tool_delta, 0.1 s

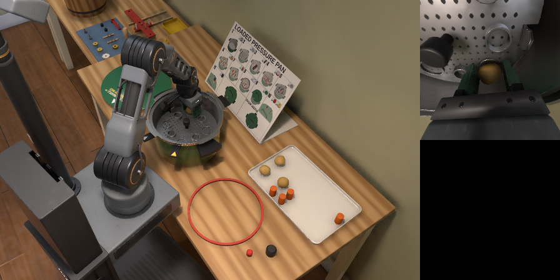R -75 1144 1098, 9 99 9, -68 0 73, 48. Base. Camera 1254, 0 77 64, 100 0 0

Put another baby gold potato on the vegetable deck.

R498499484500500499500 B500500500
